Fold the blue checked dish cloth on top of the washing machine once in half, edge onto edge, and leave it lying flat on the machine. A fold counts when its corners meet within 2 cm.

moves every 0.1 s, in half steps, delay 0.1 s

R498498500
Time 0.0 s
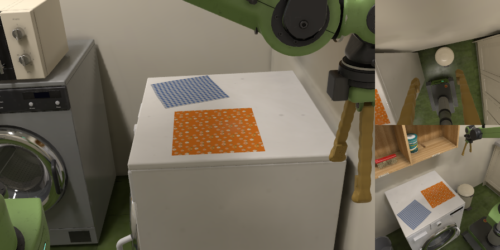C528 R562597390500600500500500400096e428482400

R489500511500496498500
R472504527502492496500
R454506549503484492500
R442512570503478490500
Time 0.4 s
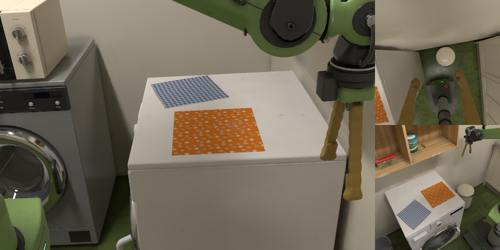C528 R558598394502600501505501400096e425481400

R436514585503474490500
R434516589503472492500
R438516588503472494500
R443518592503472494500
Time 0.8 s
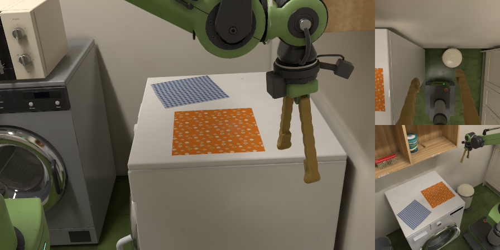C528 R545602411509600503525501403096e411477404

R447516594503472494500
R449516597502472496500
R451516599502472498500
R455518601502472498500
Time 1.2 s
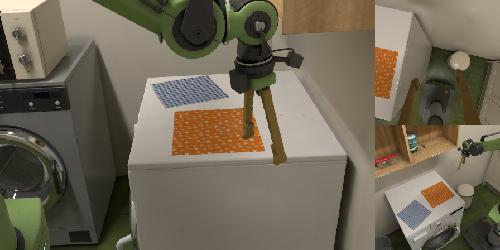C528 R534607432512599506544500410096e402476406

R457518601502472500500
R460518602502472500500
R464518604502472500500
R464514604500472502500
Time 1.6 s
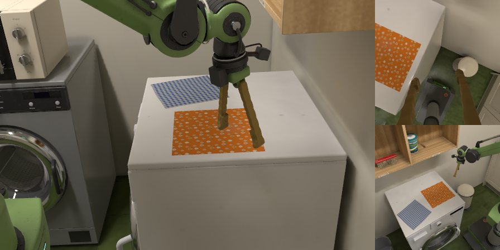C528 R525611454512599508562499422096e401476408

R468516604500472502500
R470516605500472502500
R470516607500472502500
R472516605498472502500
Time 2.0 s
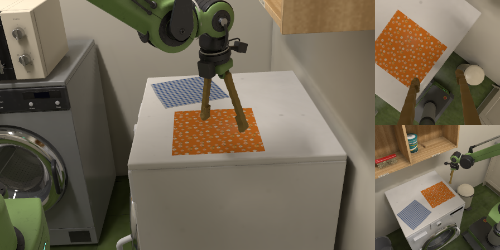C528 R518615476510599509577498437096e405477413

R474514605498472502500
R474514607498472502500
R474516607498472504500
R474516607498474504500
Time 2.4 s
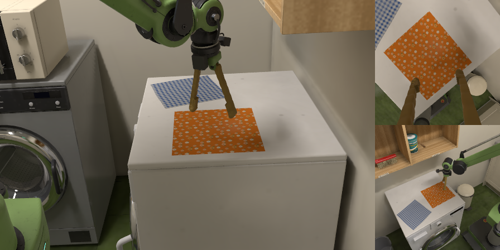C528 R513619499507599508589498454096e412479422

R476514607498474502500
R474514607498472502500
R476514607498472502500
R476514605498474502500
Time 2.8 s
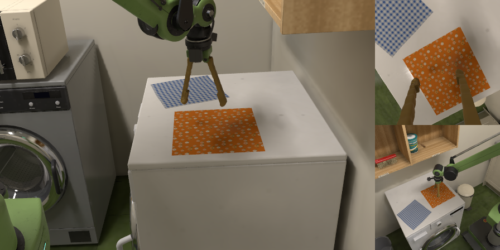C528 R508622522503600506596498474096e418483434

R474514605496474502500
R474512605496474502500
R472514607498472502500
R472514603498472502500
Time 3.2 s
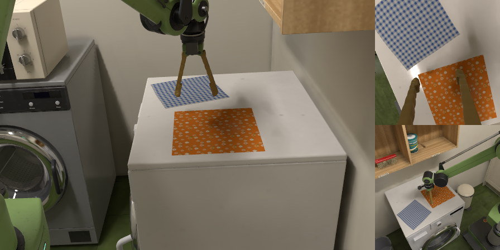C528 R503625545501600503600499493096e423490449

R470514603498474500500
R470516603500474500500
R470514603500474500500
R470516603500474500500
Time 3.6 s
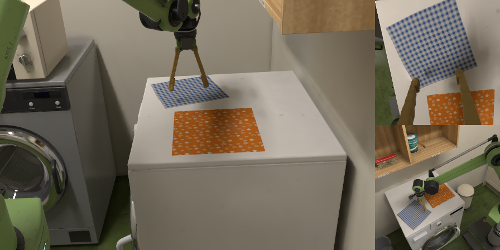C528 R497629568500600501599500514096e426498463

R470514589500476500500
R476510567500482500500
R486506540500490500500
R493502515
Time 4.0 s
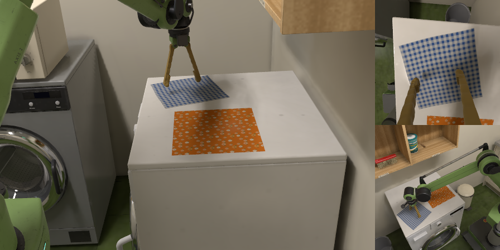C528 R491632585500600499596500529096e427507476

R498498502502498500500
hold
hold
R500508496
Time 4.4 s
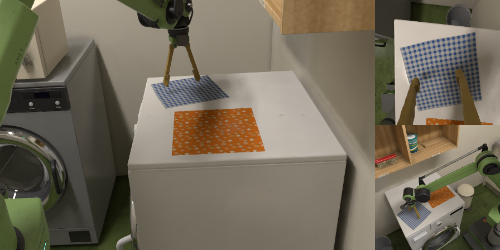C528 R491632586500600500595500531096e427507477

R505524491500502500500
R507530493
R504526496
R498516498
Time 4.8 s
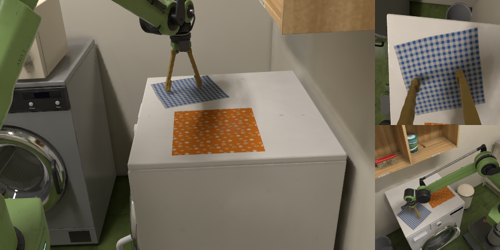C528 R493637585500600500595500530096e428509478

hold
hold
hold
hold
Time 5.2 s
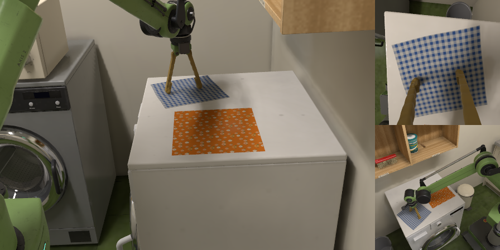C528 R493638585500600500595500530096e428509478

hold
R492502501500504500500
R482502502500510500500
R468502505500516500500
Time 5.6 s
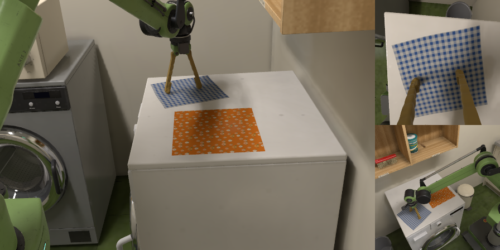C528 R492638585500600500596500528096e428509478

R456502506500520500500
R450502507500524500500
R448502507500526500500
R454502506500524500500
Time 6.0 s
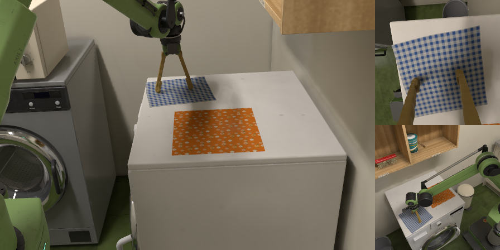C528 R483638586500600500599500512096e425508478

R464502503500518500500
R478502502500512500500
hold
hold
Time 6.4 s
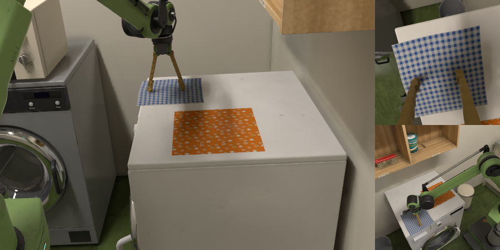C528 R477638587500600500600500501096e422506478

hold
R485488495500500498500
R471476491499500494500
R452472481499500490500
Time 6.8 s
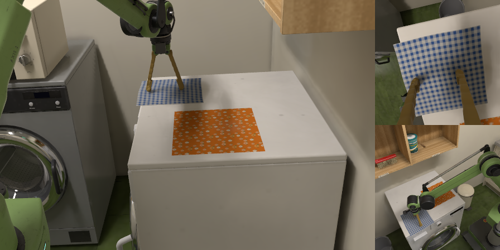C528 R476637586501600500600499501096e421506477

R441480474501500486500
R439490470500500480500
R447502473500500478500
R468518485500500480500
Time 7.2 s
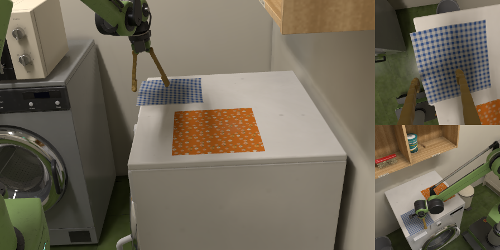C528 R464634580513599500599487501096e412498471

R487530495500500482500
R502534500499500486500
R508528501499500492500
R514514501
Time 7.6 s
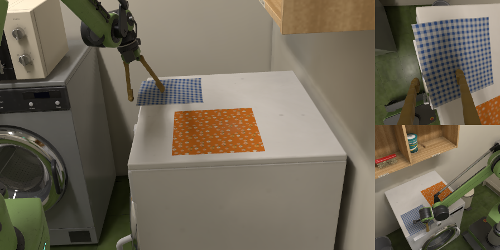C528 R462640579525597500597475501096e408498472

R516504498
R516500498
R512498501
R508492501
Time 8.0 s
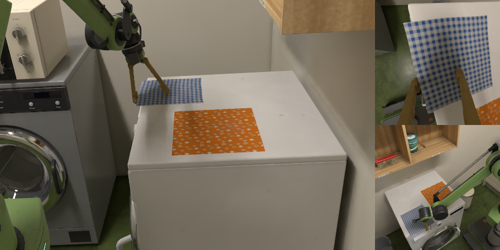C528 R466641579525597500597475501096e409500474

R506484499500500498500
R506478499
R504476500
R506474499
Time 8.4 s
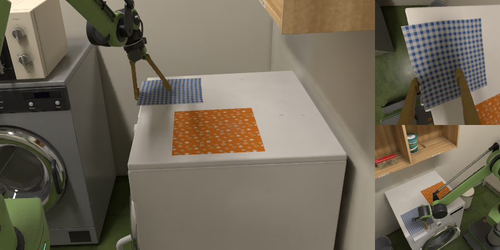C528 R467638579526597500597474501096e410499473

R508476499500500500492
R512482501
R510490501500500500479
R500496500
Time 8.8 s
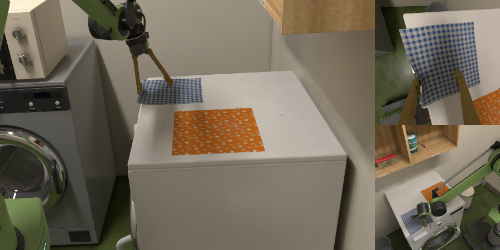C528 R470634579526597500597474501087e410497471

R488500501500500500478
R482500500
R482500500500500498478
R484500500
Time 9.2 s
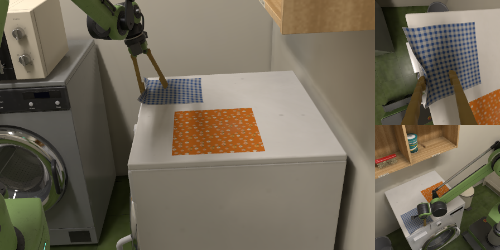C528 R468634579526597500597474501059e409497470

R484502502500500500478
R482502500
R482500500500500500478
R482500500
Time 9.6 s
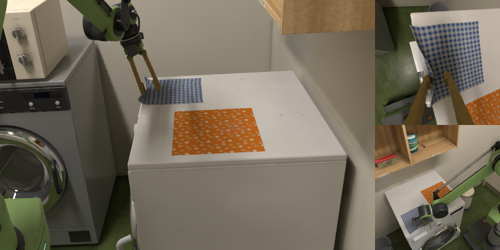C528 R465635579526597500597474501031e408497470

R484502500500500500481
R484502500
R484502500500500500486
R484502500
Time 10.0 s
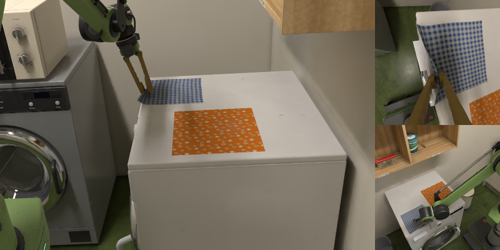C528 R461635579526596500596474501004e407497470

R484502500
R488502501
R494500501
hold
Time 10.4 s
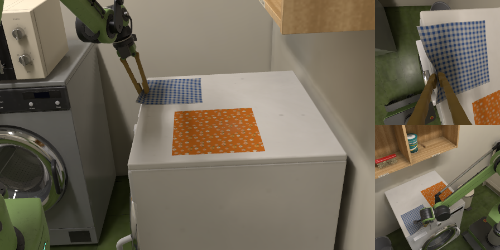C528 R459636579526596500596474501001e406497471

hold
hold
hold
R496498500
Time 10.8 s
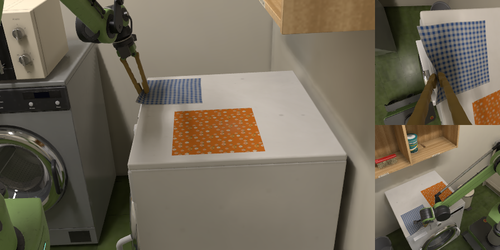C528 R459636579526596500596474501001e406497471

hold
hold
hold
R504484500
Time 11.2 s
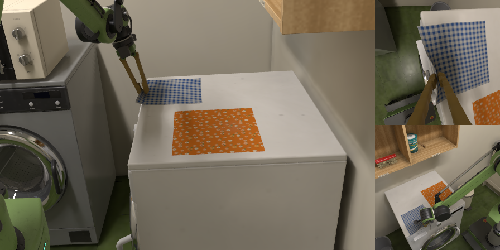C528 R459636579526596500596474501001e406497470

R512468501500500502500
R528460499500500504500
R546460502501500506500
R560468500
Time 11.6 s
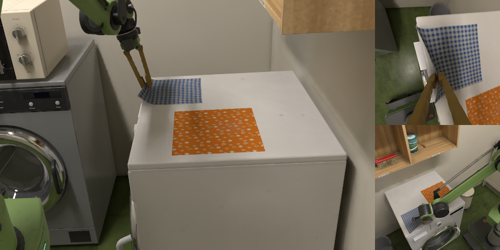C528 R464629579524597500597476501001e407495468

R566480500
R568490501500500500500
R570496501
R570500501498500504500
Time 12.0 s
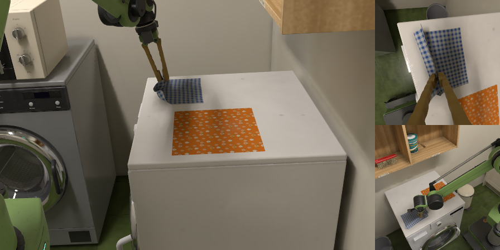C528 R479625579522598500598478501001e412496467

R570500499499500510500
R568504499500500518500
R562508500501500526500
R548516499501500532500
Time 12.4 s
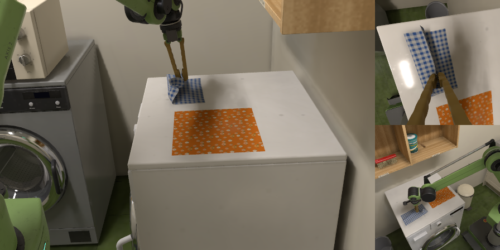C528 R494626579511599500599489501001e421500470

R534520501501500536500
R518522500500500538500
R506524499500500538500
R500522500501500530500
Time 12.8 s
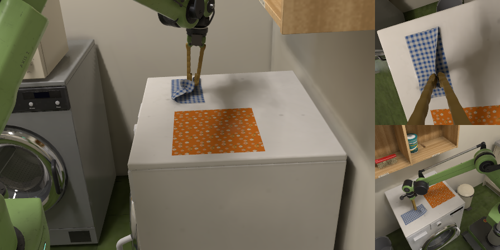C528 R501631579484599500599516501001e434509474

R500516500500500522500
R498508500499500512500
hold
hold
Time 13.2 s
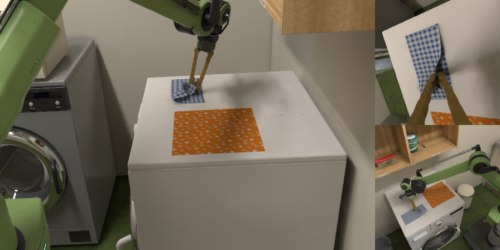C528 R501634579471596500596529501001e441515477

hold
hold
R498498500
hold
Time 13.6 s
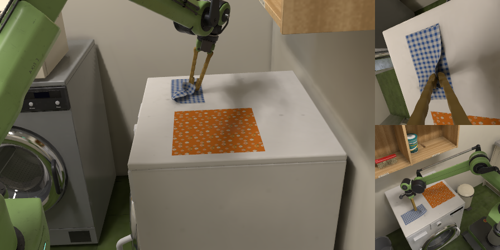C528 R501634579471596500596529501001e441515477

hold
hold
hold
hold
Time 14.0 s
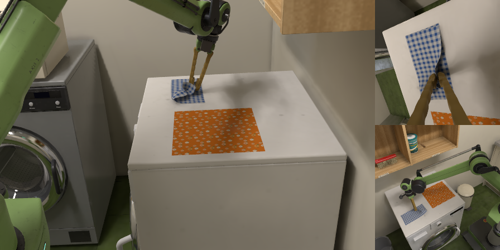C528 R501634579471596500596529501001e441515477

hold
hold
hold
hold
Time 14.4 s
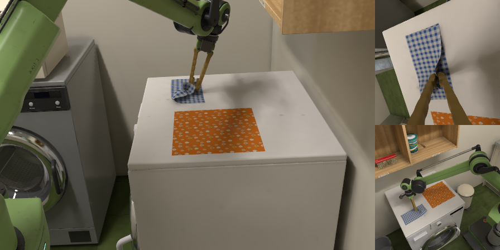C528 R501634579471596500596529501001e441515477

hold
hold
hold
hold
